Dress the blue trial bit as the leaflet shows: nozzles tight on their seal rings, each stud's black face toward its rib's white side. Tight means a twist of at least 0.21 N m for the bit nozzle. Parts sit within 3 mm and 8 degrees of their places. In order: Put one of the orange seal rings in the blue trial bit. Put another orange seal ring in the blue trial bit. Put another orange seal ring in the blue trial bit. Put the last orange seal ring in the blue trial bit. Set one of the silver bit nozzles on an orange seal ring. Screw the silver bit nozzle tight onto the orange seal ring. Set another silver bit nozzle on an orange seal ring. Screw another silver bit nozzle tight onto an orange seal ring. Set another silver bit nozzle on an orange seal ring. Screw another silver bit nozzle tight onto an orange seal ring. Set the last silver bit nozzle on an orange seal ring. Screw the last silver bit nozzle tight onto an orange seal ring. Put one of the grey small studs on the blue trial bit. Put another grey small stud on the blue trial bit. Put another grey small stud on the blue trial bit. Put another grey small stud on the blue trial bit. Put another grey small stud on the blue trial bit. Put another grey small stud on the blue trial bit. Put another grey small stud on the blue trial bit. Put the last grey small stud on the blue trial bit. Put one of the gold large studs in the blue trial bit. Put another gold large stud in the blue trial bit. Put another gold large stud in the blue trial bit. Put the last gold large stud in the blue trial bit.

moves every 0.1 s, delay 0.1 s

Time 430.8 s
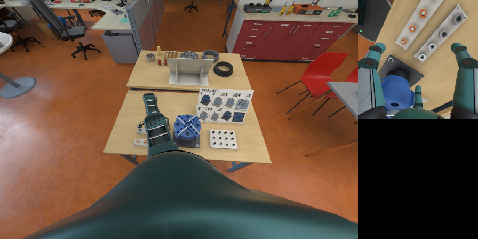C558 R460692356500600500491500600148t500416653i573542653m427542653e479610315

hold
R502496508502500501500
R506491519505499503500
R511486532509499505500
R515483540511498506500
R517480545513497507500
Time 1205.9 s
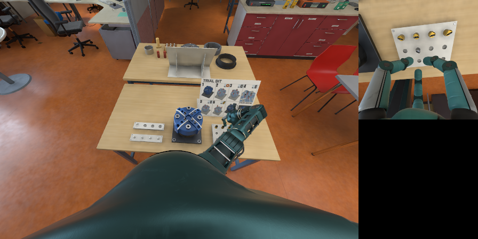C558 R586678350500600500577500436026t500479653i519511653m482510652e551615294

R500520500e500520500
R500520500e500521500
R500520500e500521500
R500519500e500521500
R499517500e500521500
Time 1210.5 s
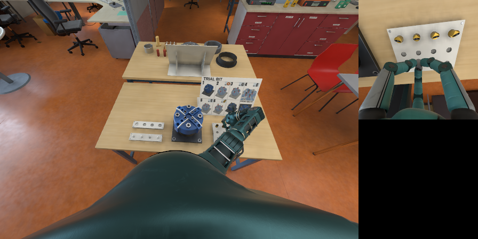C558 R586682349500600500577500436011t500488652i512507652m488507652e551614294

R500477500e501477500
R500477500e501477500
R500476500e500477500
R500477500e500477500
R500478500e500477500
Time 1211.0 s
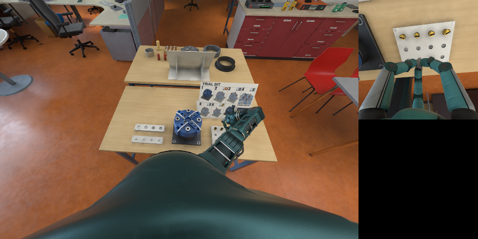C558 R586682349500600500577500436011t500488652i512507652m488507652e551615294

R499477500e500477500
R499476500e500476500
R500475500e500476500
R500477500e501476500
R500477500e501476500
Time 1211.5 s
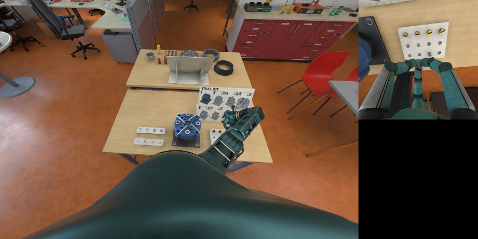C558 R586682350500600500577500436011t500488652i512507652m488507652e551614294

R500480500i485493491m515493492e501475501
R500484500i485493491m515493492e502477501
R500490499i485493491m515493492
Ri485493492m515493492
Ri485493492m515493492
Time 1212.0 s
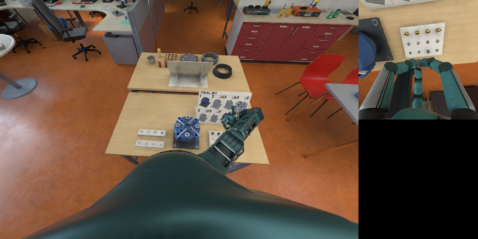C558 R586683349500600500577500436011t500488652i512507652m488507652e551614294

R500499501i485493492m515493492
Ri485493491m515493492
Ri485493491m515493492
R496499502i485493491m515493492
R487498507499500500500i485493492m515493492
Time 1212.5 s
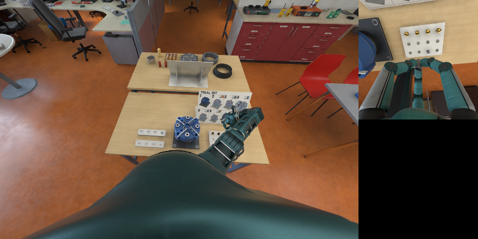C558 R585683350500600500577500436011t500488652i512507652m488507652e551614295

R476497514498500500500i485493492m515493492
R466494522497501500500i485493492m515493492
R459493525496501500500i485493491m515493492
R456492525497502499500i485493491m515493492
R455492523i485493491m515493492
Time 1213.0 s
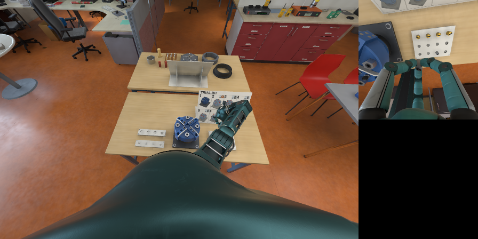C558 R569680360501600495576496435011t500488652i512507652m488507652e541618299

R454491521500502499500i485494492m515493492
R455489520500503499500i485494492m515493492
R455490518501503499500i485494492m515493492
R456491517501503499500i485494492m515493492
R454492515502503499500i485494492m515493492
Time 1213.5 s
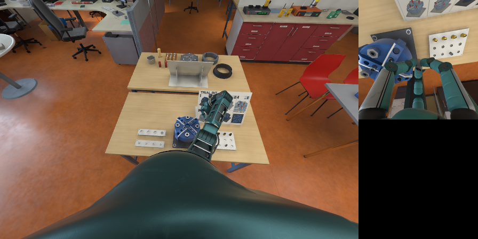C558 R546676370503600495572495431011t500488652i512507652m488507652e528623302

R453491512502504500500i485494492m515493492
R452493508503504501500i485494492m515493492
R451496504503504501500i484494492m515493492
R451502500503504501500i484494492m515493492
R454507497502504502500i484494492m515493492
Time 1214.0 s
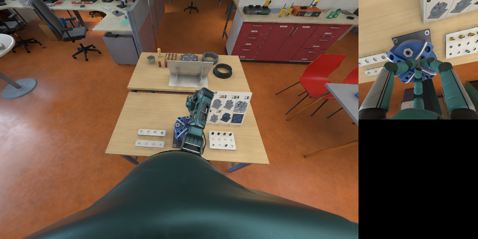C558 R524673374502600499568498427011t500488652i512507652m488507652e517628300

R461511494501503502500i484494492m515493492
R471513492500503501500i484494491m515493492
R483515493i484494491m515493492
R493516496500501501500i484494491m515493492
R498514498i484494492m515493492
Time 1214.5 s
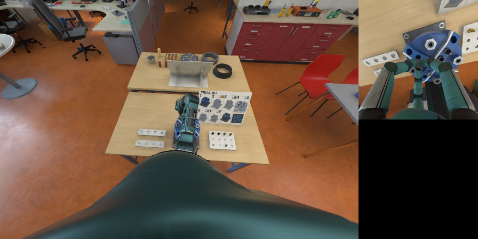C558 R508681371500600500564500423011t500488652i512507652m488507652e509634293

R500511499i484494492m515493492
R500508500i484494492m515493492
R499506500i484494491m515493492
Ri484494491m515493492
Ri484494491m515493492
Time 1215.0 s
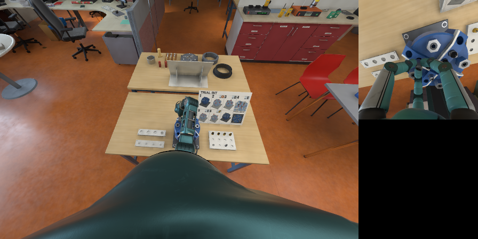C558 R507685371500600500564500423011t500488652i512507652m488507652e509634293

Ri484494492m515493492
Ri484494492m516494492
Ri484494492m516494492
Ri484494491m515494492
Ri484494491m515494492
Ri484494491m516494492
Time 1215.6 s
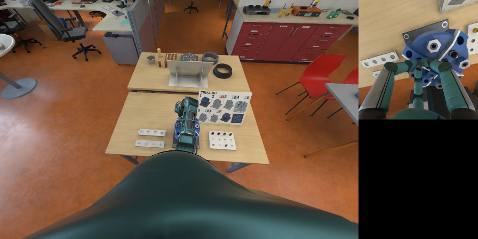C558 R507684371500600500564500423011t500488652i512507652m488507652e509634293

Ri484495492m516494492
Ri484495492m516494492
R501501499i484495491m516494491
R502501499i484495491m516494491
R502502499t500509496i484495492m516494492
R501502499i484495491m515494492
R500502499i484495491m515494492
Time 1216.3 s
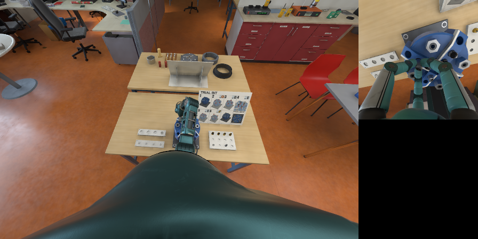C558 R508685371500600500564500423011t500487652i512507652m488507652e509634292

R499502499i484495492m515494492
R499502499i484495492m515494492
Ri484495492m516494492
R500501500i484495491m516494491
R500502500i484495491m516494491
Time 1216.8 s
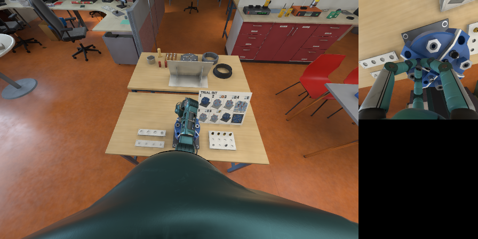C558 R508686370500600500564500423011t500487652i512507652m488507652e509635292

R500503499i484495492m515494492
R501503499i484495491m515494492
R501502500i484495491m515494492
R501502500i484495492m515494492
Ri484495492m515494492
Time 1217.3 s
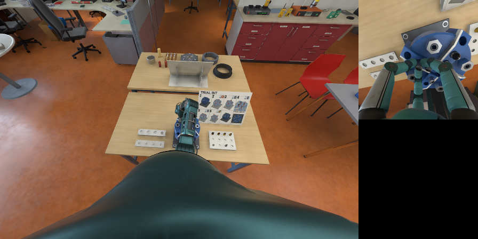C558 R508687370500600500564500423010t500487652i512507652m488507652e509635292

R501501499i484495492m515494492
Ri484495491m515494492
Ri484495491m515494492
Ri484495491m515494492
Ri484495492m515494492
Rt500507497i489496495m511496495
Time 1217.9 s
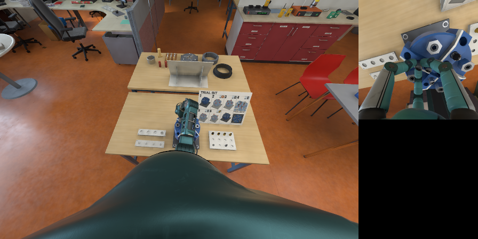C558 R508688370500600500564500423010t500487652i512507652m488507652e509635292

Rt500502499i497499499m503499499
Rt500499500i501500500m499500500
Rt500499500m499501500
R500500500t500498499i501501499m499501499
R500500500t500498499i502501499m498501499
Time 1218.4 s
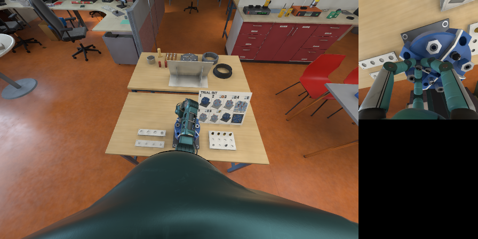C558 R508688370500600500564500423015t500484653i514508652m486508652e509635292

Rt500498500i502501500
hold
hold
Rt500499500m500500501
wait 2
R500498500
R500496500m499500500
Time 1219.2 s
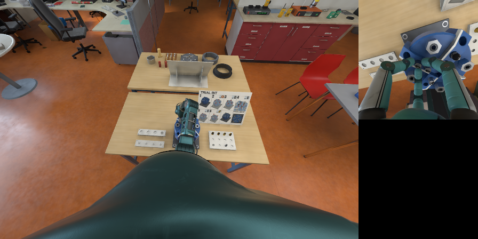C558 R508688370500600500564500423019t500482653i515509652m484509653e509635292

R500493500
R500490500
R500488500i501501500
R500489501
R500490501
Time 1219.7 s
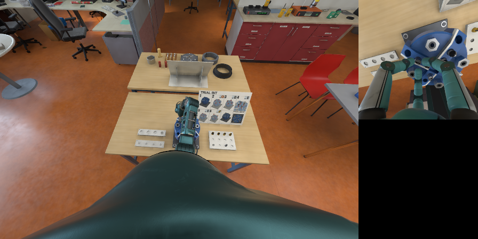C558 R508683370500600500564500423020t500482653i516509652m484509653e509635292

R500492500
R500495500
hold
hold
hold
R511495496500502500500t500497500i502501500m498501500
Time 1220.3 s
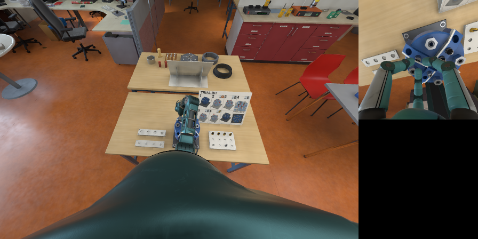C558 R508681371500600500564500423021t500482653i516509652m484509653e509634293

R523491491500504500500
R537492485500508500500m498501500
R545496482499510500500
R549499481500511500500
R550500480500511500500
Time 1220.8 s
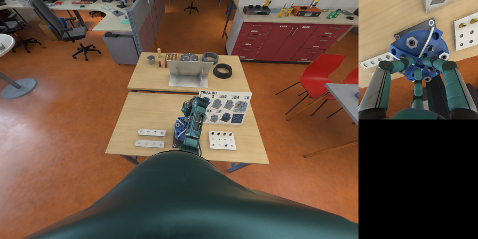C558 R524678365500600500555500416025t500479653i518510652m482511653e515636288

R551502480500511500500
R551502482499512499500
R550501482499512499500
R549499482500512499500
R549499482500512500500
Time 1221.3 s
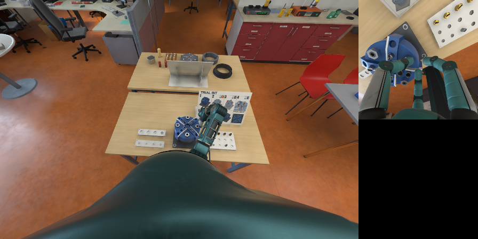C558 R550678354500600500536500407026t500479653i518510652m482511653e524636283

R549500482500513500500
R549502483500513499500
R549506483500513499500
R548508483499513499500
R547510483500513500500
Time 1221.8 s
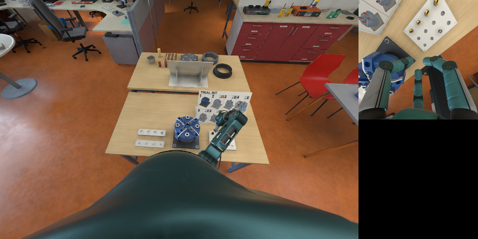C558 R572679346500600500517500401026t500479653i518510652m482511653e531634281

R542510484500512500500
R536510486500510499500
R528507489500508499500
R521506491500506499500
R514504494500505499500
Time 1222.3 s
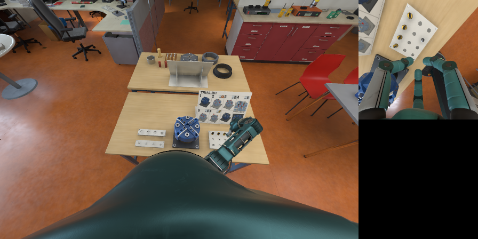C558 R593684338499600500496500400026t500479653i518510652m482511653e542630280

R510503495
R506501497500502500500
R504500499
R502500500500501500500
hold
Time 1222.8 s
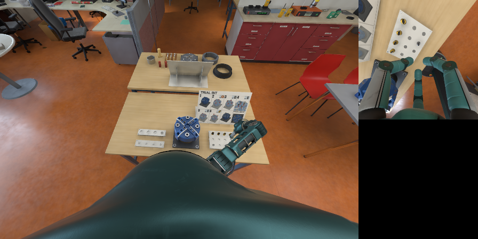C558 R598686337500600500492500400026t500479653i518510652m482511653e543629280

hold
hold
R499502500
R499506500e499505500
R500513500e500512500
R500519500e500519500
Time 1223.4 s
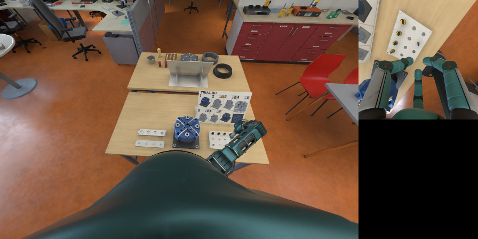C558 R598686337500600500491500400026t500479653i518510652m482511653e543630280

R500524500e500522500
R500528500e500522500
R500526500e500522500
R500524500e500522500
R500520500e500522500
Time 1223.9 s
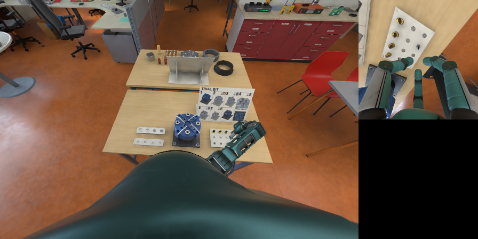C558 R598688336500600500492500400026t500479653i518510652m482511653e543630280

R500520500e500522500
R500521500e500522500
R500522500e500522500
R500522500e500522500
R500522500e500522500
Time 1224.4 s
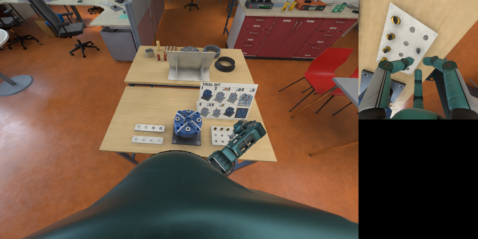C558 R598688336500600500491500400026t500479653i518510652m482511653e543630280

R500521500e500522500
R500521500e500522500
R500520500e500522500
R500516500e500522500
R500510500e500516500
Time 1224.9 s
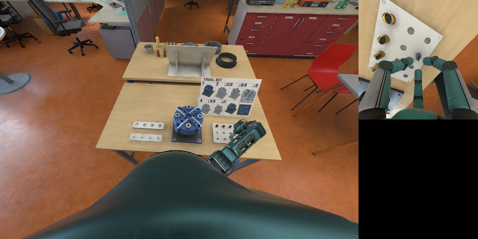C558 R598687336500600500491500400026t500479653i518510652m482511653e543630280

hold
hold
hold
hold
hold
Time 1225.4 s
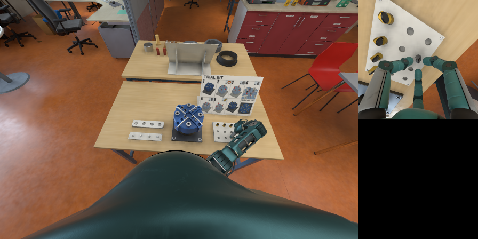C558 R598686337500600500491500400026t500479653i518510652m482511653e543629280

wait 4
R500504500
R500507500
R500511500
R499512500
R499511500
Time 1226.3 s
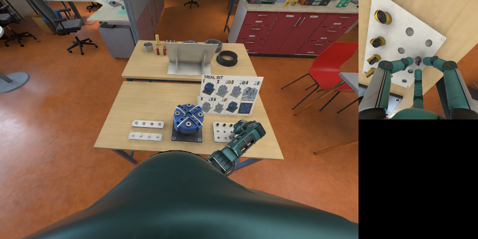C558 R598689337500600500491500400026t500479653i518510652m482511653e543629280

R500509500
R500507500
R500506500
hold
R500503500
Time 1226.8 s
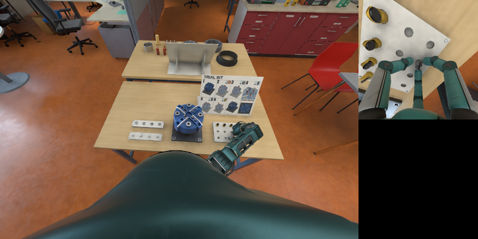C558 R597693337500600500491500400026t500479653i518510652m482511653e543629280

R500501500
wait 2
Rt500505500i496498500m504497500
hold
Rt500505500i496498500m505497500
Rt500505500i496498500m505497500
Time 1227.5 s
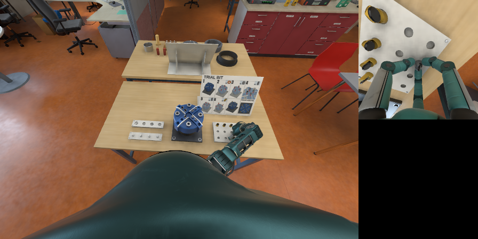C558 R598694337500600500491500400017t500484653i515509652m486508653e544629280

Rt500505500i496498500m505497500
Rt500505500i499500500m501500500
Rt500504498i495497497m505497497
R500500500t500507496i489494494m510494494
R500495500t500510494i485491491m515491491e499495500
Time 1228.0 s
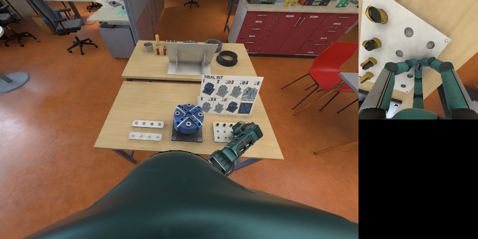C558 R598694337500600500491500400012t500487653i514508653m488507653e544629280

R500487500e500487500
R500479500i486492492e500480500
R500474500e500478500
R500473500m514493492e500478500
R500474500e500479500
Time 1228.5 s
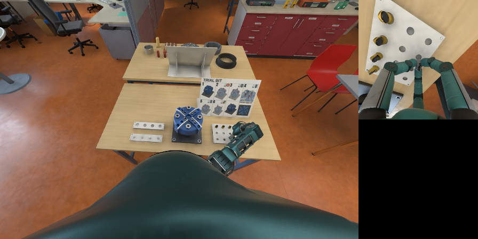C558 R598692337500600500491500400011t500488652i513507652m488507652e543629280

R500478500e500479500
R500479500e500479500
R500479500e500479500
R500479500e500479500
R500480500e500479500
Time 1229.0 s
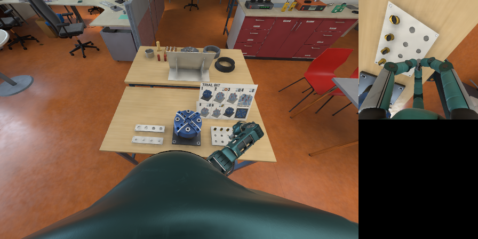C558 R598692337500600500491500400011t500488652i513507652m488507652e543629280

R500479500e500479500
R500479500e500479500
R500479500e500479500
R499480499e500479500
R500479500e500478500
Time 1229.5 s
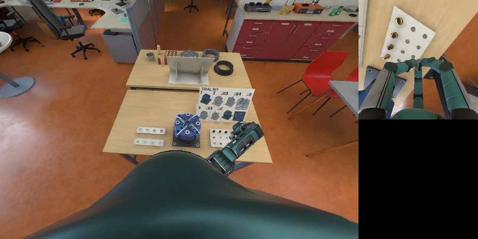C558 R598692336500600500491500400011t500488652i513507652m488507652e543629280

R500480500e500478500
R500485500e500478500
R499492500
Ri486493492m514493492
Ri486493492m514493492
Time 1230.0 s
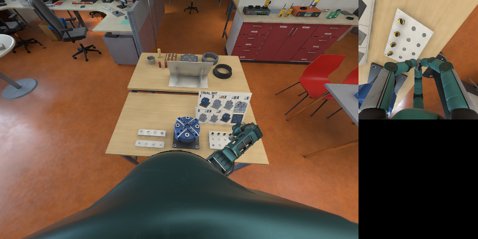C558 R597694337500600500491500400011t500488652i513507652m488507652e543629280

Ri486493492m514494492
Ri486493492m514494492
Ri486493492m514494492
R493497504500499500500i486493492m514494492
R483494511500497499500i486493492m514494492
R470490518499495499500i486493492m514494492
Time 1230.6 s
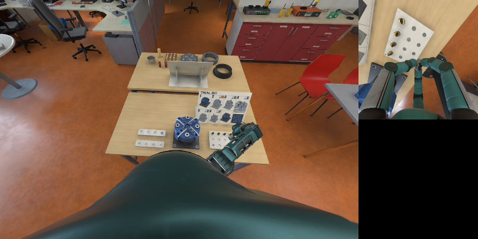C558 R596693338500600500492500400010t500488652i513507652m488507652e541630280

R461486522499494499500i486493492m514494492
R457483523500494498500i486493492m514494492
R457482522501494498500i486493492m514494492
R456480519501494498500i486493492m514494492
R455480516501494499500i486493492m514494492
